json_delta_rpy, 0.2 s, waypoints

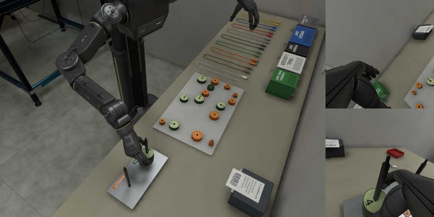R 601 -485 86, 28 37 -88, 80 -60 0, 67, tips 12 -1 105, 21 79 105, 6 78 105, -8 34 52, -18 33 47. L 566 107 371, 0 0 -100, -100 0 0, 81, tips 13 10 103, 18 -89 104, 3 -90 105, -11 -90 102, -24 -88 86. Base. Camera 951 -752 828, -47 47 -75, 71 70 0

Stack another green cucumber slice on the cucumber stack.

{"right": {"position": {"x": -0.2, "y": -1.1, "z": 18.7}, "rotation": {"roll": 0.1, "pitch": -0.6, "yaw": -0.6}, "grip": 0.82, "thumb": {"thumb_x": 0.3, "thumb_y": 1.2, "thumb_z": -0.1}, "index": {"index_x": 0.0, "index_y": 0.3, "index_z": 0.0}, "middle": {"middle_x": -0.1, "middle_y": 0.0, "middle_z": 0.0}, "ring": {"ring_x": -0.1, "ring_y": 0.1, "ring_z": 0.3}, "little": {"little_x": -0.2, "little_y": 0.1, "little_z": 2.1}}, "left": {"position": {"x": 0.0, "y": -0.1, "z": 0.0}, "rotation": {"roll": -0.1, "pitch": -0.1, "yaw": 0.0}}, "base": {"forward": 0.0, "left": 0.2, "turn_left": 0.0}}
